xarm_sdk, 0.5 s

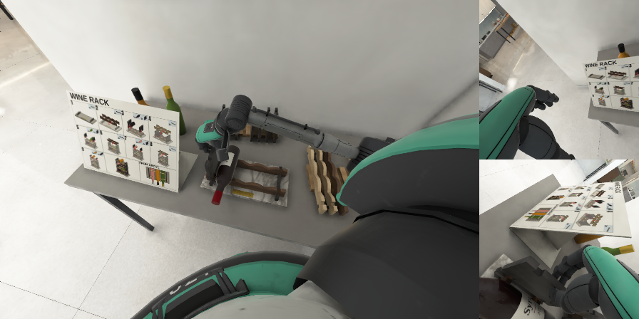R 467 -137 155, 16 -21 -97, 64 77 -6, 8, tips 15 37 124, 24 59 125, 6 59 125, -10 42 56, -22 41 51. L 484 356 517, 0 0 -100, -100 0 0, 96, tips 15 12 123, 21 -106 124, 4 -106 125, -13 -107 122, -28 -104 102. Base. Head -27 50. Camera 93 -35 604, 53 -29 -80, -45 -89 3
right.set_servo_cartesian([467.3, -137.5, 154.6, -176.6, 14.6, 141.0])
right.set_gripper_position(69)
right.move_thumb(15.2, 36.5, 124.1)
right.move_index(23.5, 59.4, 125.4)
right.move_middle(6.0, 59.2, 125.1)
right.move_ring(-10.1, 42.1, 56.1)
right.move_little(-21.8, 41.2, 50.9)
left.set_servo_cartesian([484.2, 355.6, 516.5, 180.0, -0.1, -90.0])
left.set_gripper_position(850)
left.move_thumb(15.0, 12.0, 123.1)
left.move_index(21.1, -105.7, 124.2)
left.move_middle(4.0, -106.2, 125.3)
left.move_ring(-12.6, -106.9, 121.5)
left.move_little(-28.2, -104.4, 102.2)
base.move(0.0, 0.0, 0.0)
head.move(-26.9, 50.0)

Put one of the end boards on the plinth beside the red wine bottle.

right.set_servo_cartesian([467.9, -137.5, 133.8, -176.6, 14.7, 140.9])
right.set_gripper_position(0)
right.move_thumb(16.2, 46.6, 120.5)
right.move_index(22.8, 53.9, 123.6)
right.move_middle(6.0, 54.3, 122.8)
right.move_ring(-10.2, 42.4, 55.9)
right.move_little(-21.4, 41.2, 50.8)
left.set_servo_cartesian([484.1, 355.7, 516.6, 180.0, -0.1, -90.0])
head.move(-26.8, 50.0)
